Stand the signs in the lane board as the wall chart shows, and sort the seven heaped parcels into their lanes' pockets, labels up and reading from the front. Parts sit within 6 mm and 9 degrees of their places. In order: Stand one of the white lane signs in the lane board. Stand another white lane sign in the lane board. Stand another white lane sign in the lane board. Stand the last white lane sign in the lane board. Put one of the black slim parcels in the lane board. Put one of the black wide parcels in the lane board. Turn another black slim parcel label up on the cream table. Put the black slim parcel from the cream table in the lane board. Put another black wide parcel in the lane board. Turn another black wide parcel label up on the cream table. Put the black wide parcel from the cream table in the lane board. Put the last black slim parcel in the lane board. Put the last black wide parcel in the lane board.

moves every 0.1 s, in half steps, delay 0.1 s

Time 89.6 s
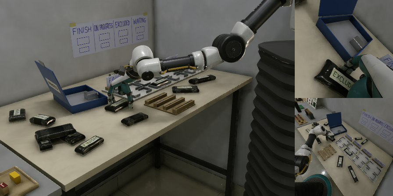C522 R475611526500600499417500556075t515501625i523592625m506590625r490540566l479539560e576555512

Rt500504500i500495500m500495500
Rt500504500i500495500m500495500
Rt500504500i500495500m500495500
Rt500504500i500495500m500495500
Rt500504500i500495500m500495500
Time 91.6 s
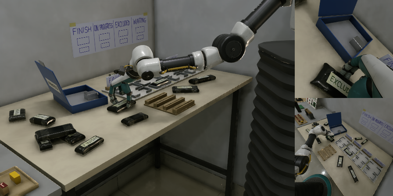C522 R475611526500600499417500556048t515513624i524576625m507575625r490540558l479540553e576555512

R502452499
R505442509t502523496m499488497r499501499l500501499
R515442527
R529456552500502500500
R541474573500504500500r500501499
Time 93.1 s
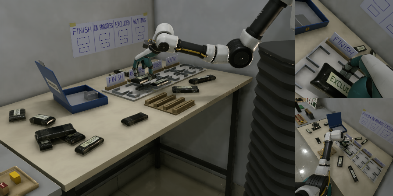C522 R499597572499600499420500561048t515513624i524576625m506575625r490543556l478542551e595567543

R549496592499504498500
R549496592502504499500
R550498593502504499500
R549498592500504500500
R549500592500504500500
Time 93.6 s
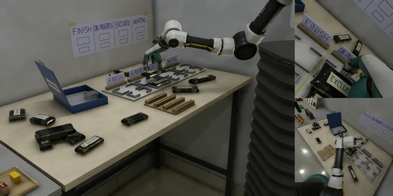C522 R510597594500600500422500563048t515513624i524576625m506575625r490543556l478542551e606564564

R550500593501504502500
R548500588501504502500
R545500584500504500500
R541500577500504500500
R535502567
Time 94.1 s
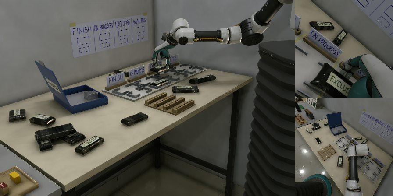C522 R521598616500600499424500565048t515513624i524576625m506575625r490543556l478542551e619553583

R531506551
R521518535502502499500
R512524519
R506524506
R502516499500500500500
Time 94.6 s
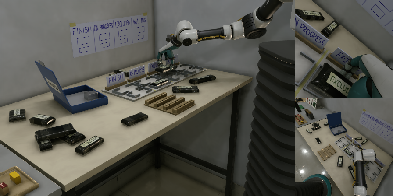C522 R526603626500600500425500567048t515513624i524576625m506575625r490543556l478542551e623547589

hold
hold
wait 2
R502500499501498502500
R503506501501496502500
R503508501
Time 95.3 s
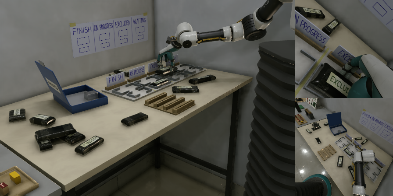C522 R526605626499600500425500566048t515513624i524576625m506575625r490543556l478542551e623549588

R502510499500498500500
R501510497
R501508497
R499508498
R499508498
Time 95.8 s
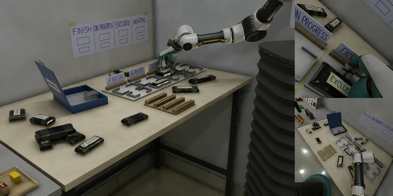C522 R527608627499600500424500565048t515513624i524576625m506575625r490543556l478542551e623550587

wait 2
Rt502519498i499490499m500490498
Rt501507499i499496499m500496499
Rt500499500i500501500m500501500
R501500497t500497500i500503500m500503500
Rt500496500i500505500m500505500
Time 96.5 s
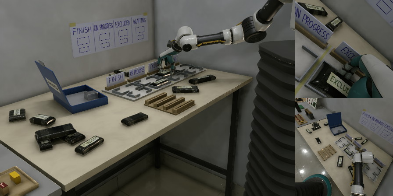C522 R526609627499600500424499565050t515511624i524577625m506576626r490543556l478542551e622551586

Rt500494500i500509500m500511500r500498503l500500502
Rt500497500i500507500m500508500r500498506l500498505
Rt499500500r500498506l500499503
Rt500502500r500500502l501498504
Rr500500502
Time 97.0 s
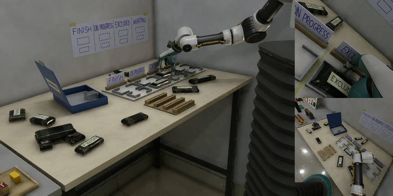C522 R527609627499600500424500565065t515506624i524586625m506586626r490540561l478540555e623551586

Rr500500502l501499503
Rl500500502
Rr500500502l500500502
Rr500500502
R501492497
R503480497
R505466494
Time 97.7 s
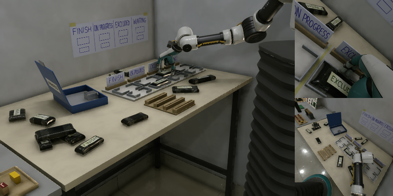C522 R527609627499600500424499565064t515508624i524586625m506586626r490540566l479539560e623551586

R505450494
R500446481499500503500
R490452455495504506500
R481468424492506507500
R475480405488510510500
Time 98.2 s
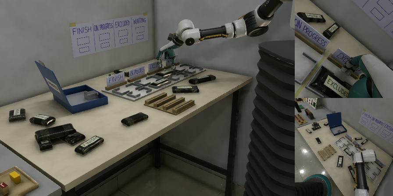C522 R526600623497600499424499565064t515508624i524586625m506586626r490540566l479539560e626545591

R472486398487510512500t500503500i500499500m500499500
R470490396487510512500t500509500i500496500m500496499r500500499l500500499
R470492396489510512500t500503500i500499500m500498499r500500501l501500500
R469494394489510512500t500510499i500494500m500494499r500500499l500500499
R470498396489510512500t500498500i500499500m500499500r500500501l500500501
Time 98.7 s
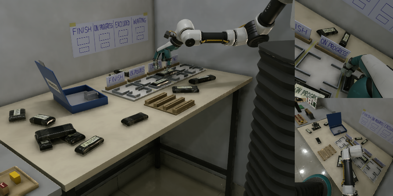C522 R519597600488599490430498572055t515513624i524584625m506584625r490540565l479539559e624557581

R469498394487510512500i500499500
R471500398489510512500m500501501
R471502400489510512500
R475504412490508509500
R479502425492506507500
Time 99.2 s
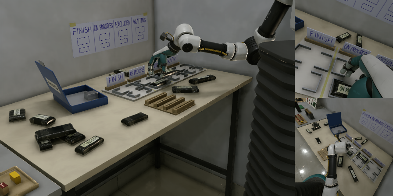C522 R512597575477596483437499577055t515512624i524582625m506582625r490540566l479539560e617570558

R485500440494506506500
R488498455495504506500
R493500471497504503500
R497498484499502503500
hold
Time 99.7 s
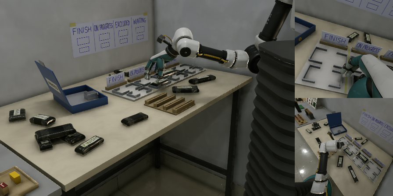C522 R508598562471593479440500580055t515512624i524582625m506582626r490540566l479539560e614574544

hold
hold
B501503501
B503511503
B506525506
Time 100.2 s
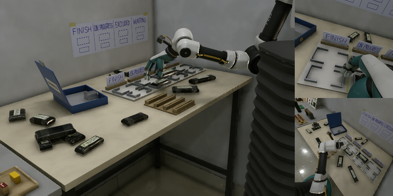C522 R508598560471593478441500580055t515512624i524582625m506582626r490540566l479539560e614574543

R499496490500500500500 B509538509
B512550512
B514556514
B515561515
B515561515
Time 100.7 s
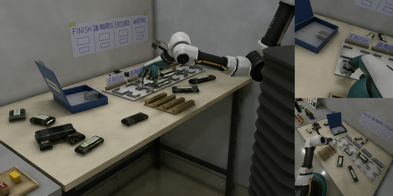C522 R500597530471593477437500578055t515512624i524582625m506582626r490540566l479539560e608575520

B514557514
B512549512
B509538509
B506525506
B503512503
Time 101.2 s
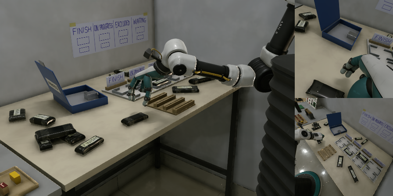C522 R494597498473593476434500575055t515512624i524582625m506582626r490540566l479539560e602574492

hold
hold
hold
hold
hold
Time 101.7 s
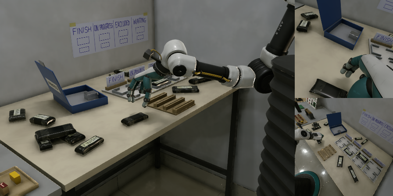C522 R493598498473593476434500575055t515512624i524582625m506582626r490540566l479539560e601574489

hold
hold
hold
R502510499
R501522497
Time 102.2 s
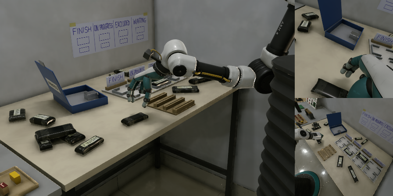C522 R493598497473593476434500575055t515512624i524582625m506582626r490540566l479539560e601574489

R501538496
R500542494
R501544496
R501538496
R501526497
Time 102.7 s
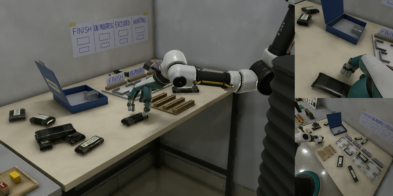C522 R493607496473593476434500575055t515512624i524582625m506582626r490540566l479539560e602575487

R501518497
hold
hold
hold
Rt500506500i500495500m500495500
hold
